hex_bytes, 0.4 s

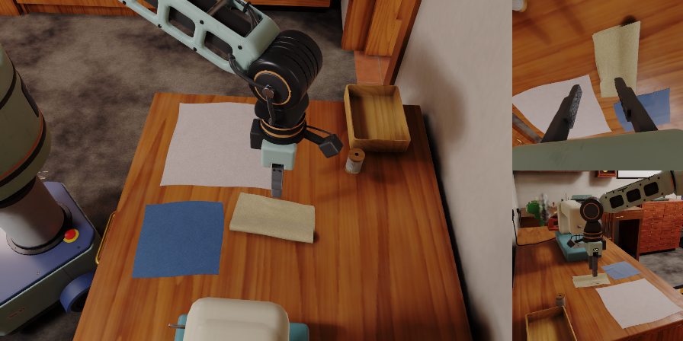R 34 570 419, 0 100 0, -17 0 -99, 50. Camera 633, -1 79 61, 100 1 0

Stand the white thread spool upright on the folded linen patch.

A406657D78069FD7C469A
